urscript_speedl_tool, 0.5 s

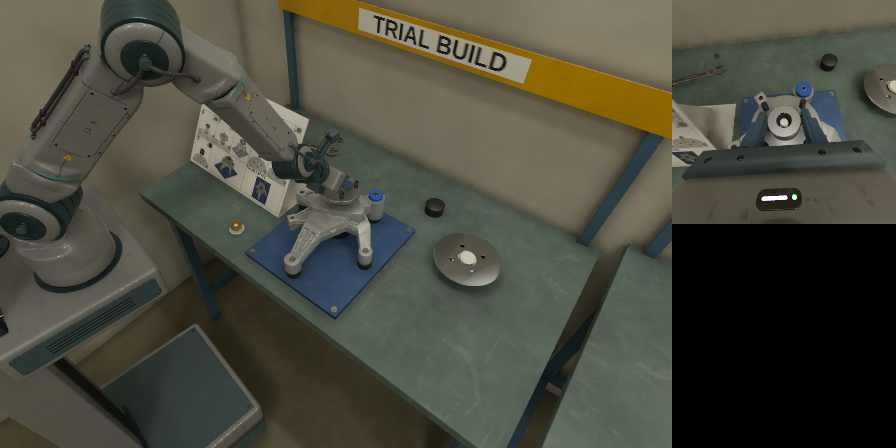R 15 680 781, 44 70 56, 78 1 -63, 47. Base. Camera 882, 0 73 68, 100 -1 0

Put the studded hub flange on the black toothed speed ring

speedl(in_tool([-0.018, 0.000, 0.016, 0.00, 0.00, 0.00]), a=5)
rq_move(168)
set_base([0.000, 0.000, 0.000])
